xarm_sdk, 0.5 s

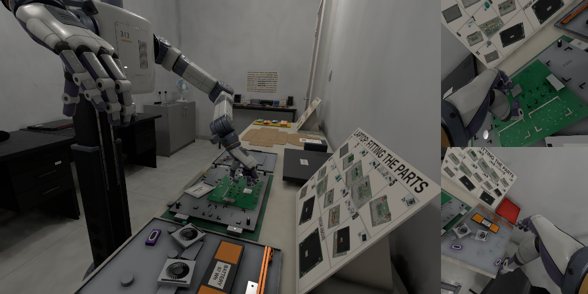R 414 -428 330, 0 0 -100, 100 0 0, 96, tips 15 -12 123, 21 106 124, 4 106 125, -13 107 122, -28 104 102. L 543 7 24, -5 -7 -100, -100 6 4, 16, tips 17 -25 105, 17 -68 106, 6 -44 73, -10 -40 65, -21 -39 59. Base. Camera 693 -665 380, -32 90 -30, 94 34 3
right.set_servo_cartesian([413.7, -427.9, 330.0, -179.9, 0.0, 90.0])
right.set_gripper_position(850)
right.move_thumb(14.9, -11.9, 123.1)
right.move_index(21.1, 105.6, 124.2)
right.move_middle(3.9, 106.2, 125.3)
right.move_ring(-12.6, 106.7, 121.6)
right.move_little(-28.1, 104.4, 102.2)
left.set_servo_cartesian([543.0, 7.4, 23.7, 177.5, -4.0, -93.5])
left.set_gripper_position(143)
left.move_thumb(17.0, -24.8, 105.4)
left.move_index(17.3, -68.3, 106.5)
left.move_middle(6.2, -43.7, 73.3)
left.move_ring(-9.7, -40.2, 64.8)
left.move_little(-21.2, -39.1, 58.8)
base.move(0.0, 0.0, 0.0)

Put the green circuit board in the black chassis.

right.set_servo_cartesian([413.6, -427.6, 330.3, -179.9, 0.0, 90.0])
left.set_servo_cartesian([469.8, 12.4, 26.7, 179.2, -1.2, -102.6])
left.set_gripper_position(64)
left.move_thumb(17.0, -29.9, 106.4)
left.move_index(17.4, -61.3, 107.4)
left.move_middle(6.2, -43.5, 74.2)
left.move_ring(-9.8, -40.5, 66.0)
left.move_little(-21.1, -39.4, 60.0)
